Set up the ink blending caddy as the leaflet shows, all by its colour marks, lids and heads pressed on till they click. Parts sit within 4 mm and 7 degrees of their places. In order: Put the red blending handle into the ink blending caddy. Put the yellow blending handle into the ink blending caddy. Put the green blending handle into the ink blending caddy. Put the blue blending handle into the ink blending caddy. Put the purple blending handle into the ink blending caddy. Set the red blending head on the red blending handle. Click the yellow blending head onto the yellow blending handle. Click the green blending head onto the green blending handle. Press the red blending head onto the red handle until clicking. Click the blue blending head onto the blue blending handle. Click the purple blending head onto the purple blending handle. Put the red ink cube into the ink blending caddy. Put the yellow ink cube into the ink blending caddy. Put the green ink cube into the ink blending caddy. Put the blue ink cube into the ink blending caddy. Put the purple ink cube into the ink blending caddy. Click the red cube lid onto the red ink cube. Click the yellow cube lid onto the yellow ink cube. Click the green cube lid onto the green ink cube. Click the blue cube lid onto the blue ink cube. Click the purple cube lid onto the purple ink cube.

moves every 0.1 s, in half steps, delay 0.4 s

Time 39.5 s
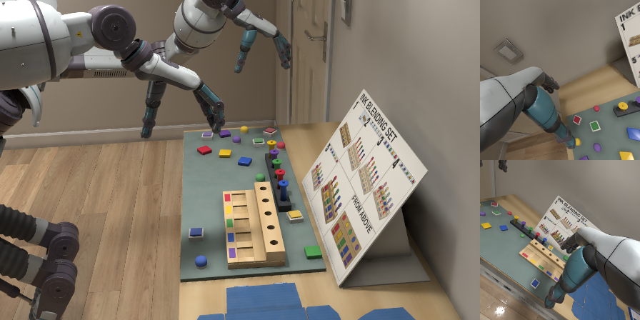C529 R464624505499600500598501521118t521487652i530630654m506630655e337576447 L511634631500600500402500478119t521513652i530370654m506370654e431650697

hold
B500499500
B500496500
B500491500
B500487500
B500482500
B500478500
B500474500
B500471500
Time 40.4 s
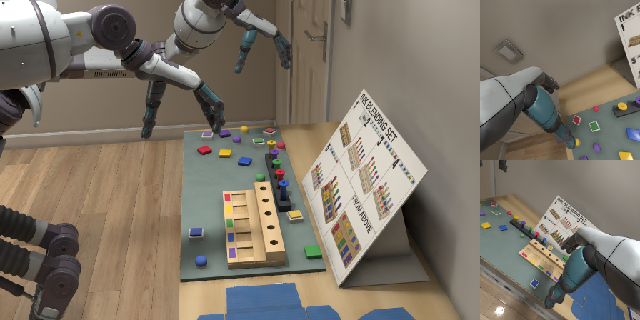C529 R464624504499600500598501521118t521487652i530630654m506630655e337576446 L512634630500600500402500478119t521513652i530370654m506370654e431650695

B500468500
B500465500
B500463499
B500461499
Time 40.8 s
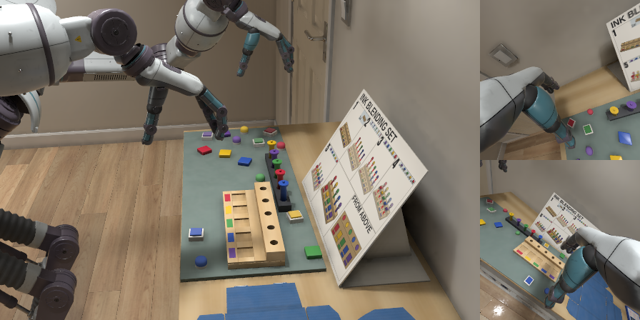C529 R466624496499600500598501521118t521487652i530630654m506630655e339576438 L514634621500600500402500478119t521513652i530370654m506370654e433650687

B500460499
B500459500
B500458500
B500458500
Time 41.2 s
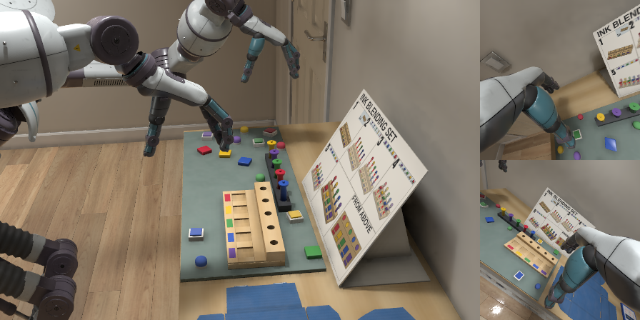C529 R469624482499600500598501521118t521487652i530630654m506630655e342576424 L517634608500600500402500478119t521513652i530370654m506370654e436650674

B500459500
B500461500
B500463500
B500465500
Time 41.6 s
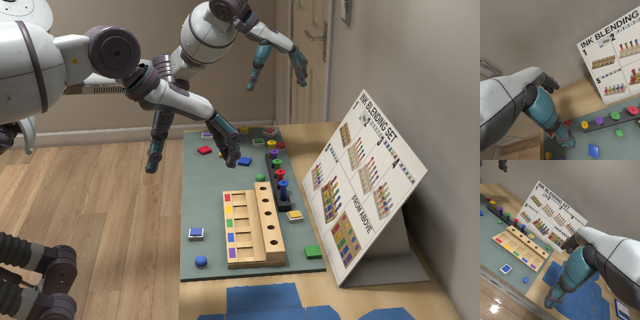C529 R472624466499600500598501521118t521487652i530630654m506630655e345576408 L520634591500600500402500478119t521513652i530370654m506370654e440650658

B500467500
B500470500
B500474499
B500478499
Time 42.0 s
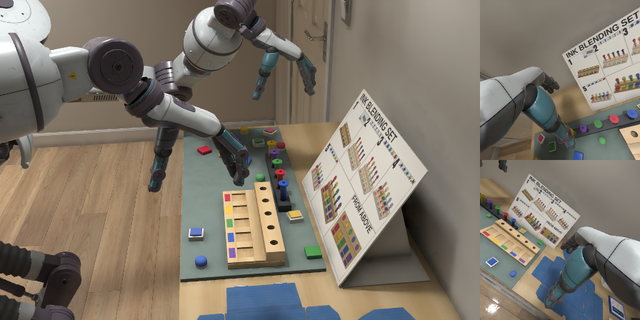C529 R476624450499600500598501521118t521487652i530630654m506630655e349576393 L524634576500600500402500478119t521513652i530370654m506370654e443650642

B500482500
B500486500
B500490500
B500494500
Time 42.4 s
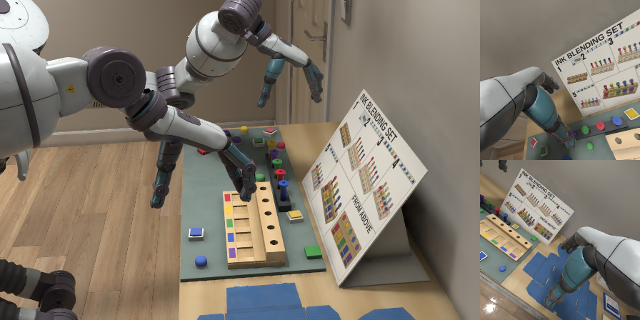C529 R478624438499600500598501521118t521487652i530630654m506630655e351576381 L526634563500600500402500478119t521513652i530370654m506370654e446650630

hold
hold
hold
Li499500500m500502500
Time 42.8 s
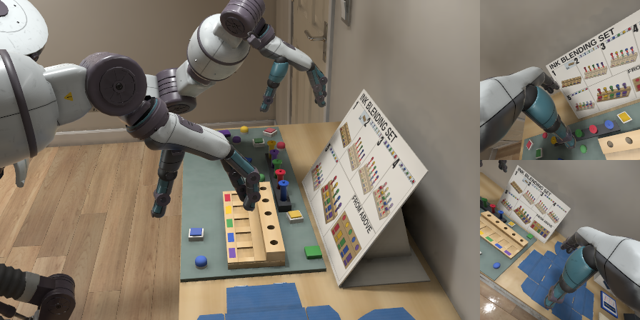C529 R480624432499600500598501521118t521487652i530630654m506630655e352576375 L528634557500600500402500478119t521513652i530370654m506370654e447650624

Li497500500m500524498
Li494500500m500554482
Li493500499m502565454
Lm503545449
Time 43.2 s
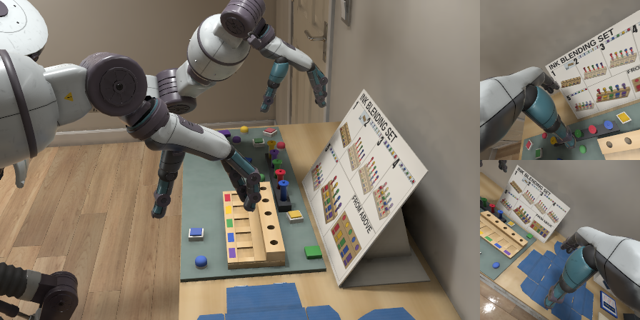C529 R480624432499600500598501521118t521487652i530630654m506630655e353576374 L528634557500600500402500478119t521513652i530370654m506370654e447650624

Lm502519465
hold
Lm500501492
hold
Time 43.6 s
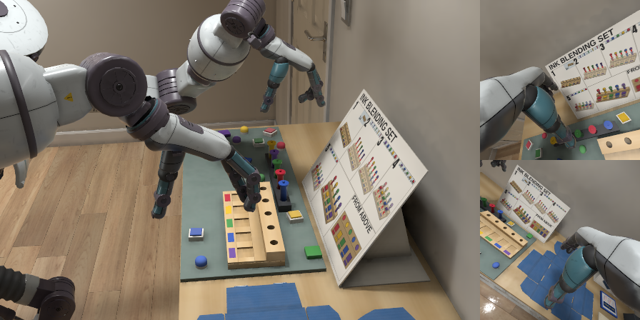C529 R480624432499600500598501521118t521487652i530630654m506630655e353576374 L528634557500600500402500478093t521514652i524372654m506427633e447650624

L500500500500502500500
L501502494502508499500e498494510
L500506487506518498500e494484521
L500510479507532496500e490472535
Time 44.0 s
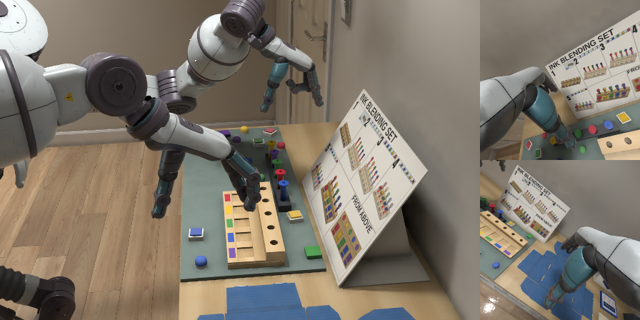C529 R480624432499600500598501521118t521487652i530630654m506630655e353576374 L528634557500600500402500478083t521514652i522374654m508446596e447650624

L495516473507542496500e484464550
L491526471507550496500e477458563
L484536472506556498500e471452571
L479544475503558500500e467450572
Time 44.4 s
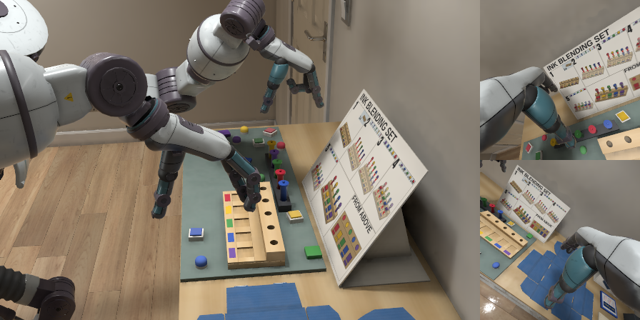C529 R480624432499600500598501521118t521487652i530630654m506630655e353576374 L528635556501600502401501484083t521514652i522374654m508445593e447649626

L472552482498556504500e461452575
L468552490494550505500e456454576
L466548500490542506500e455456571
L468542506488534505500e458464562
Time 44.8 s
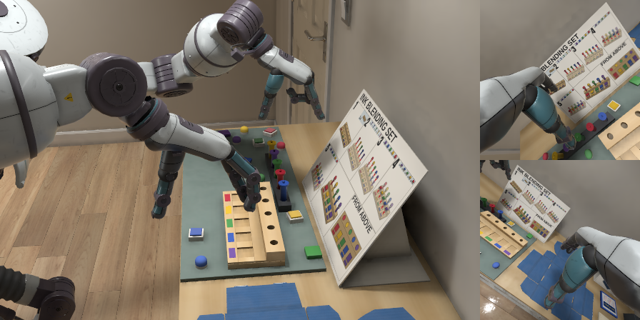C529 R480624432499600500598501521118t521487652i530630654m506630655e353576374 L526640551505600508401503517083t521514652i522374654m508445593e443640636

L474534506488526505500e463472549
L480526507488518505500e470480538
L488516505493510504500e482492523
L494506502494504502500e490500513
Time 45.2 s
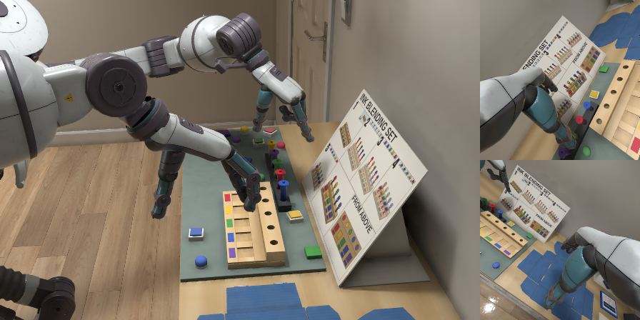C529 R480624432499600500598501521118t521487652i530630654m506630655e353576374 L520650548504600506413501549083t521514652i522374654m508445593e436630650

hold
hold
hold
L500500500
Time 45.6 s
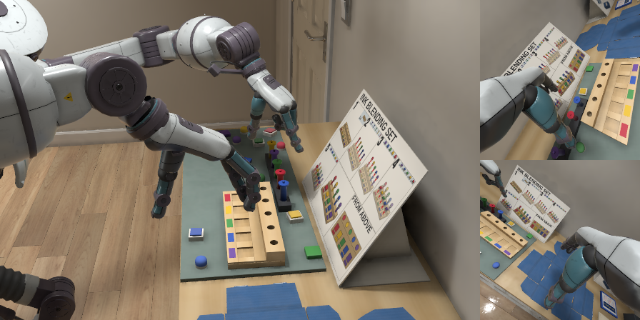C529 R480624432499600500598501521118t521487652i530630654m506630655e353576374 L516655549502600500420502560083t521514652i522374654m508445593e430625657

R499500493500496500500 L504504499t500497501i500504501
R500500479500490500500 L514510498t500494501i500507500
R498502457500482500500 L519524497t500491501i500508500
R499502433500472500500 L522544498t500490500i500508499
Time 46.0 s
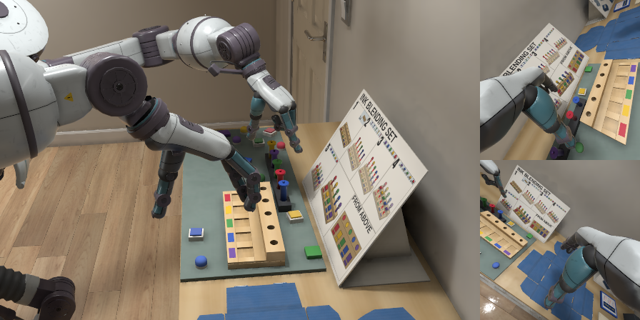C529 R480624432499600500598501521118t521487652i530630654m506630655e353576374 L516655549502600498421503561083t521514652i522374654m508445593e430625658

R498500416500464500500 L519560497502502499500t500490500i500509499e503526497
R498500408498460501500 L513560497t500490500i500510500
R498502408500460503500 L507550499t500490500i500510500
R498502410500462503500 L503538500t500489500i500510500
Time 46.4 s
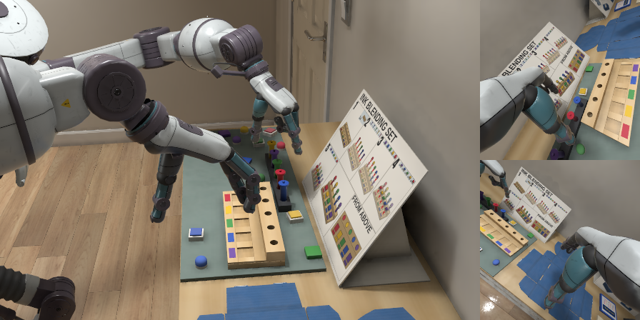C529 R480624428499600500596501527118t521487652i530630654m506630655e352581372 L518657549502600498421503561072t522507653i522383655m508445593e431626657

R498500423498466501500 L501526502t500489500i500510500
R497500440498474501500 L500516500t500489500i500510500
R499500462498484501500 L498512501t500489500i500505500
R499500483 Lt500490500i500505500
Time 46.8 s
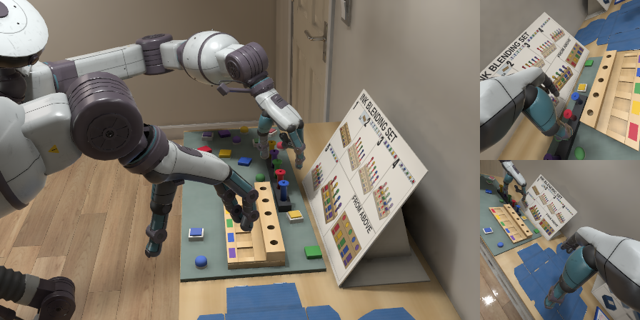C529 R479624410500600500586500551118t521486652i530630654m506630655e352595366 L520668548502600499421502562053t522494653i522395655m508445593e431632656

Lt500501500i500503500
R500500500498500501500 Lt500492499i501513498m500500497
Lt500499500i500502500m501500500
Lt500496500m500500501
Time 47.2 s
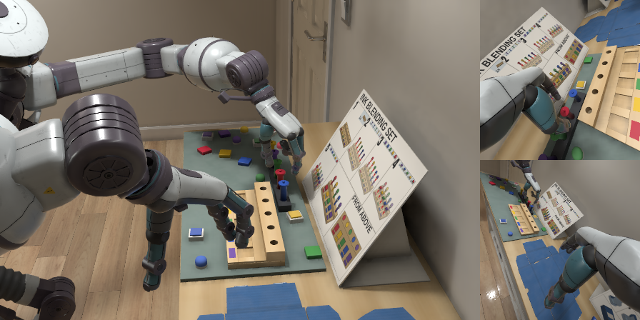C529 R479624398500600501575499567118t521486652i530630654m506630655e356602364 L521673548502600499421503562033t522480653i522407655m508446593e431634656

R500500500 Lt500494499i500504499m500500501
L500508497501498502500t499500500i500499500
L500518497t500501500
L502532496t500502501
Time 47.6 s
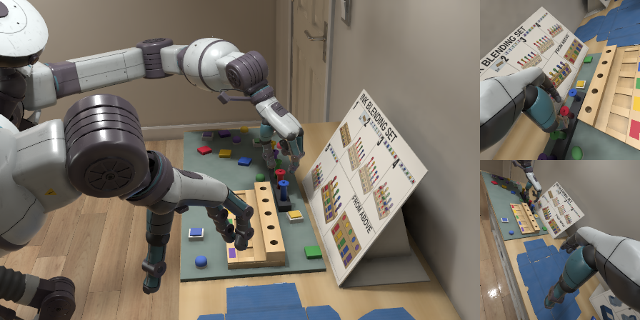C529 R479624397499600500574500567118t521486652i530630654m506630655e356602364 L520673549502600499421503561022t522474653i523415654m509446591e431634657

L502538499i500500501e497514503
L500536500t500496500i500504500
L500526500t500494500i500505500
L499518498i500506500
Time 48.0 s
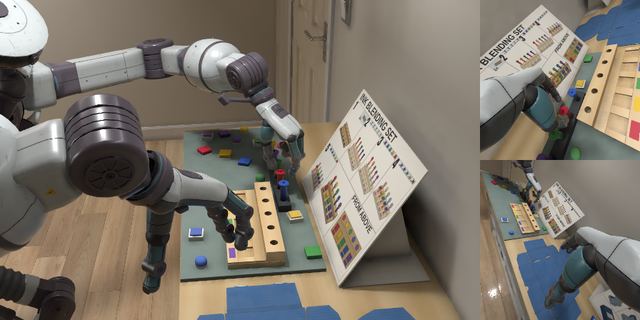C529 R479624397499600500574501567118t521486652i530630654m506630655e356602364 L521674548502600499421502561022t521472653i523413654m509446592e431635656

L500512500t500496500
Lt500496500i501505500
Lt500496500
Lt500498499i500503499
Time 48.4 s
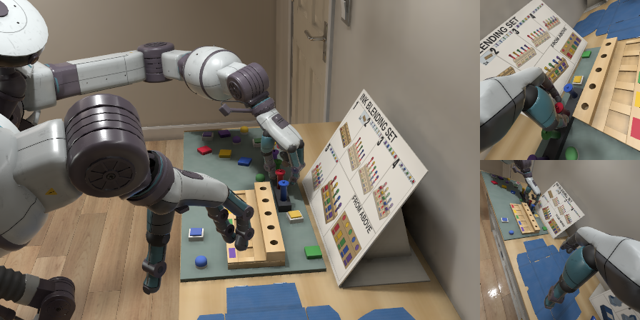C529 R479624397499600500574501567118t521486652i530630654m506630655e356602364 L521681548502600499421502561019t521470653i523415655m509446592e431638656

Lt499500500i500501500
Lt499497500i500504500
Lt500497500
Lt500495500i500504500
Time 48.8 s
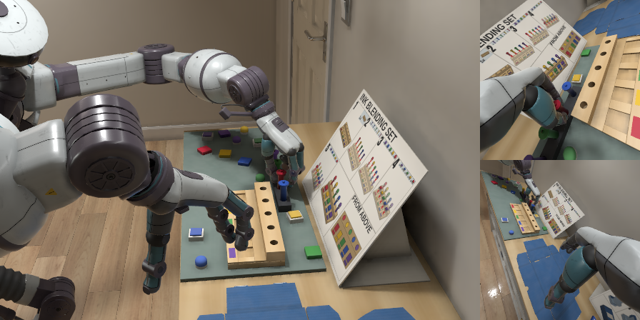C529 R479624397499600500574501567118t521486652i530630654m506630655e356602364 L521683548502600499421502561011t522465653i523421655m509446592e431639656

Lt500496500i500504500
Lt500499500i500504500
Lt500498499i500502499
Lt501493498i501505498m500500498
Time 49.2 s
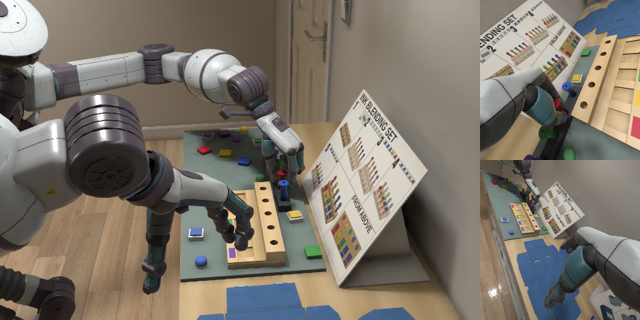C529 R479624397499600500574501567118t521486652i530630654m506630655e356602364 L521682548502600499421502561006t521462653i524424655m509446592e431639656

Lt501488497i501508497m500501496
Lt502488497i502510497
L500492500m500500496
L499482498m500500496
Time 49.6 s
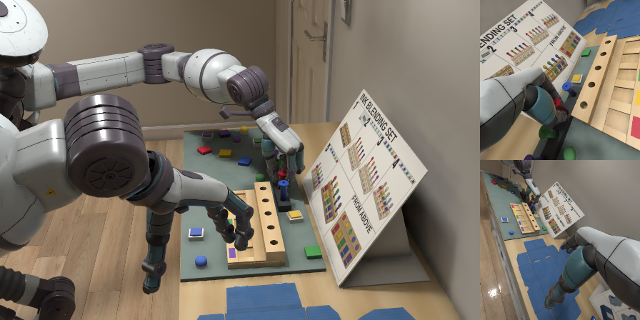C529 R479624397499600500574501567118t521486652i530630654m506630655e356602364 L521682548502600499421502561004t521461653i524427655m509446592e431639656

L500466497m500500496
L497454497500502500500m500500496
L491444492500510500500e503470497
L480440485500520500500m500500496e502470499
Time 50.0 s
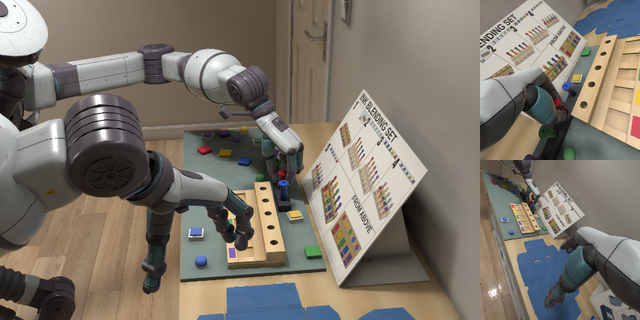C529 R479624397499600500574501567118t521486652i530630654m506630655e356602364 L521682548502600499421502561001t521459653i525428654m509446588e431638656

L472450479500528500500e505480493
L469468476500534503500e505496493
L469488476500536503500i501509497m500499498e506506492
L472498476498536501500e506510492
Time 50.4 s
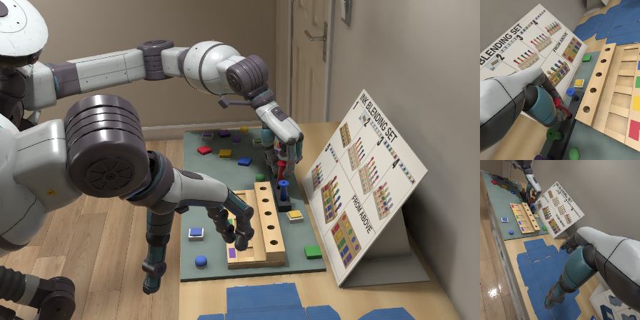C529 R479624397499600500574501567118t521486652i530630654m506630655e356602364 L520674547502600499422502563001t521459653i525428654m509446583e431635656

L476504481500530500500e505512493
L480506485500522500500
L487512490500512503500
L492516494500506503500
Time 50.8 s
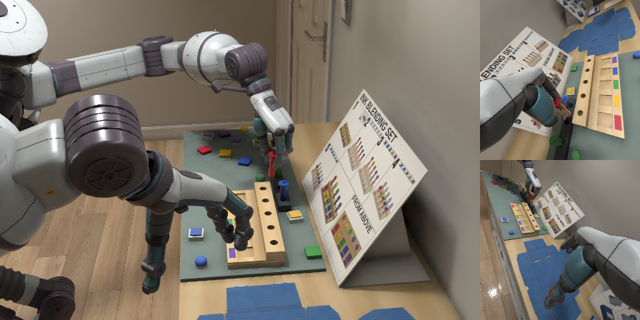C529 R479624397499600500574501567118t521486652i530630654m506630655e356602364 L514666543501600499438501578002t521459653i525428654m509446580e432632655

L496516498
L497512500500502500500
L500508500
hold
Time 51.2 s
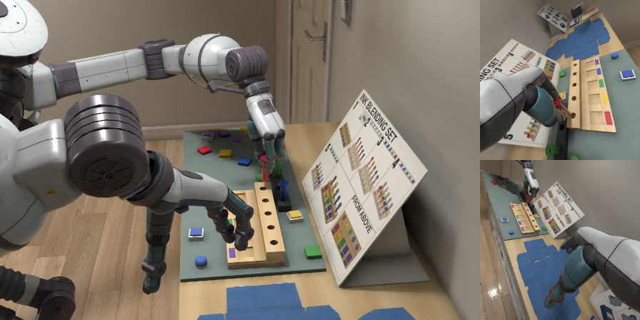C529 R479624397499600500574501567118t521486652i530630654m506630655e356602364 L510668540501600499451502587002t521459653i524428654m509445579e433635654

hold
hold
L498510501
L497520500
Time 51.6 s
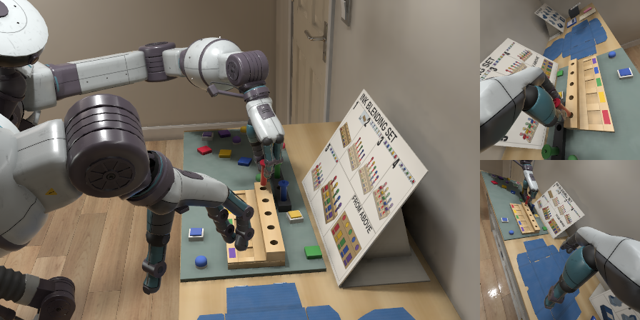C529 R479624397499600500574501567118t521486652i530630654m506630655e356602364 L509670539501600499453501588002t521459653i524428654m509445579e433636654

L497530500
L500530500
L501528502
L500522500
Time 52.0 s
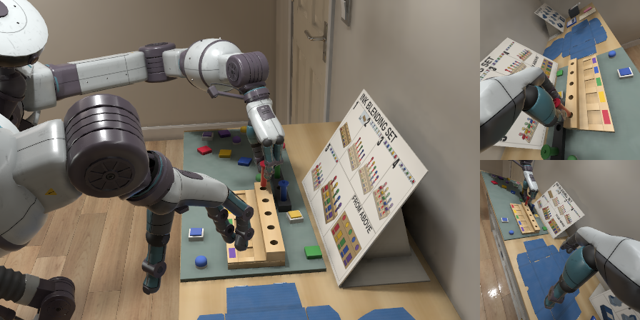C529 R479624397499600500574501567118t521486652i530630654m506630655e356602364 L509671539501600499452501588002t521459653i524428654m509445579e433637654

L498518501
L499514498
hold
hold
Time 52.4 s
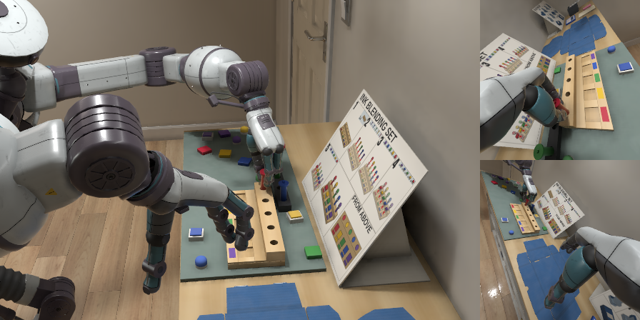C529 R479624397499600500574501567118t521486652i530630654m506630655e356602364 L509677539501600499452501588002t521459653i524428654m509445579e433640654

hold
Lt503491498i501506499m500499500
Lt501497499i500502499
Lt500501500i500499500m500501500
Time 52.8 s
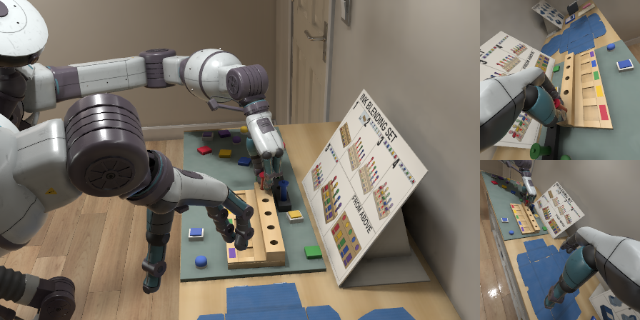C529 R479624397499600500574501567118t521486652i530630654m506630655e356602364 L509679540500600499452501588002t521460653i525429654m509445579e432642654

Lm500501500
L500500500i500499500
Lt501500500i500498500
Lt500502500i499497500
Lt501506499i499492500m500500502
